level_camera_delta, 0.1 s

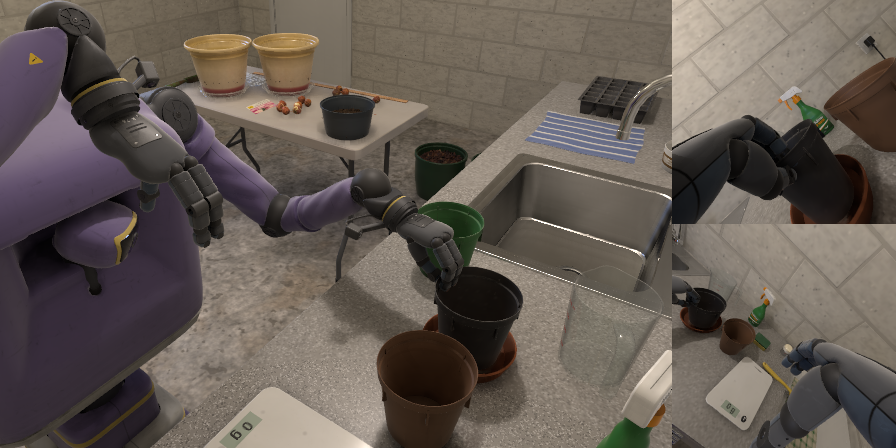R -177 293 476, 0 100 0, 81 0 -58, 83, tips 17 -11 104, 26 92 107, 7 92 107. L 171 518 640, 38 83 -41, -58 56 59, 0, tips 17 -33 105, 26 -46 107, 7 -46 107. Camera 634, 0 54 84, 100 1 0

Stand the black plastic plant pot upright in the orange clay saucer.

R499500500500500500500 L499505500500500500500t503473486i500521487m500512494
